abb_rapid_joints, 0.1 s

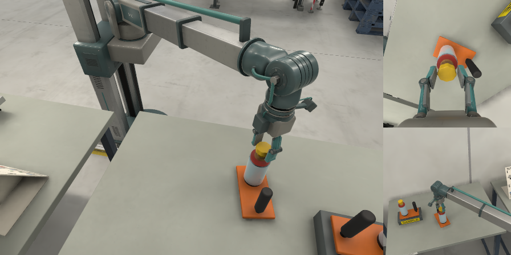R joints 45 100 235 236 0 -99 98, 701 -649 167, 0 0 -100, 60 -80 0, 46. Torso joints 599. Camera 603 -1052 644, -16 66 -73, 97 22 0
MoveAbsJ [44.9,99.6,235.0,236.2,-0.1,-99.4,98.1], vmax, fine, tool0;
g_MoveTo 46.3;
Set_torso [599.4];

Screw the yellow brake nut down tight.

MoveAbsJ [44.9,99.6,235.0,236.1,0.0,-99.4,61.5], vmax, fine, tool0;
